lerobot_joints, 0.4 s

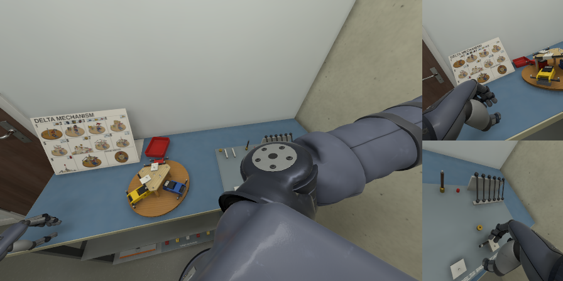R joints 63 136 -131 137 18 -56 139, 37 -518 80, 3 13 -99, -20 -97 -13, 42, tips 15 18 125, 24 75 125, 6 76 125, -10 40 66, -21 39 60. L joints 36 31 -31 73 90 -56 -39, 612 143 101, -1 -47 -88, -68 65 -34, 20, tips 15 -30 124, 21 -64 126, 4 -64 125, -12 -65 122, -27 -67 110. Torso joints 801. Base. Head -55 46. Camera 96 -66 664, 40 -57 -72, -82 -57 0
{"right_j1.pos": 63.4, "right_j2.pos": 135.9, "right_j3.pos": -131.2, "right_j4.pos": 137.3, "right_j5.pos": 17.6, "right_j6.pos": -55.7, "right_j7.pos": 138.5, "right_grip.pos": 44, "right_thumb_x.pos": 14.8, "right_thumb_y.pos": 18.2, "right_thumb_z.pos": 124.5, "right_index_x.pos": 24.1, "right_index_y.pos": 74.7, "right_index_z.pos": 125.3, "right_middle_x.pos": 6.5, "right_middle_y.pos": 75.6, "right_middle_z.pos": 125.1, "right_ring_x.pos": -9.6, "right_ring_y.pos": 40.3, "right_ring_z.pos": 66.0, "right_little_x.pos": -21.0, "right_little_y.pos": 38.7, "right_little_z.pos": 59.8, "left_j1.pos": 35.5, "left_j2.pos": 30.7, "left_j3.pos": -30.9, "left_j4.pos": 73.2, "left_j5.pos": 90.1, "left_j6.pos": -55.9, "left_j7.pos": -38.8, "left_grip.pos": 21, "left_thumb_x.pos": 15.1, "left_thumb_y.pos": -29.6, "left_thumb_z.pos": 124.4, "left_index_x.pos": 21.0, "left_index_y.pos": -64.4, "left_index_z.pos": 125.6, "left_middle_x.pos": 4.1, "left_middle_y.pos": -64.4, "left_middle_z.pos": 125.0, "left_ring_x.pos": -12.5, "left_ring_y.pos": -64.7, "left_ring_z.pos": 121.7, "left_little_x.pos": -27.5, "left_little_y.pos": -66.8, "left_little_z.pos": 109.6, "t1.pos": 800.8, "forward.pos": 0.0, "left.pos": 0.0, "turn_left.pos": 0.0, "pan.pos": -55.5, "tilt.pos": 45.7}

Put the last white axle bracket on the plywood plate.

{"right_j1.pos": 67.2, "right_j2.pos": 134.1, "right_j3.pos": -133.3, "right_j4.pos": 134.6, "right_j5.pos": 23.9, "right_j6.pos": -64.4, "right_j7.pos": 149.1, "right_grip.pos": 44, "right_thumb_x.pos": 14.6, "right_thumb_y.pos": 17.8, "right_thumb_z.pos": 124.5, "right_index_x.pos": 24.2, "right_index_y.pos": 74.6, "right_index_z.pos": 125.3, "right_middle_x.pos": 6.5, "right_middle_y.pos": 75.6, "right_middle_z.pos": 125.0, "right_ring_x.pos": -9.7, "right_ring_y.pos": 40.3, "right_ring_z.pos": 65.2, "right_little_x.pos": -21.6, "right_little_y.pos": 38.8, "right_little_z.pos": 59.2, "left_j1.pos": 35.6, "left_j2.pos": 30.7, "left_j3.pos": -30.9, "left_j4.pos": 73.2, "left_j5.pos": 90.1, "left_j6.pos": -55.9, "left_j7.pos": -38.8, "left_grip.pos": 20, "left_thumb_x.pos": 15.1, "left_thumb_y.pos": -29.7, "left_thumb_z.pos": 124.4, "left_index_x.pos": 20.9, "left_index_y.pos": -64.1, "left_index_z.pos": 125.6, "left_middle_x.pos": 4.1, "left_middle_y.pos": -64.0, "left_middle_z.pos": 125.2, "left_ring_x.pos": -12.5, "left_ring_y.pos": -65.3, "left_ring_z.pos": 121.7, "left_little_x.pos": -27.4, "left_little_y.pos": -67.5, "left_little_z.pos": 109.5, "t1.pos": 800.4, "forward.pos": 0.0, "left.pos": 0.0, "turn_left.pos": 0.0, "pan.pos": -55.4, "tilt.pos": 45.7}
